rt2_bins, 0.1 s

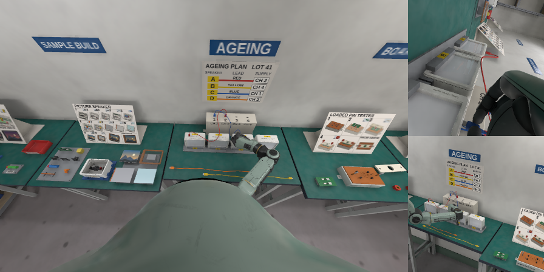R 640 -245 916, 93 4 -36, 0 100 10, 0, tips 24 41 129, 25 67 131, 9 54 75, -14 51 67. Base. Camera 102 -1 1676, 58 -1 -81, -2 -100 0

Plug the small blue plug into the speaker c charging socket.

0 128 128 127 128 128 128 254 128 128 128 128 128 128 128 128 128 128 128 128 128 128 128
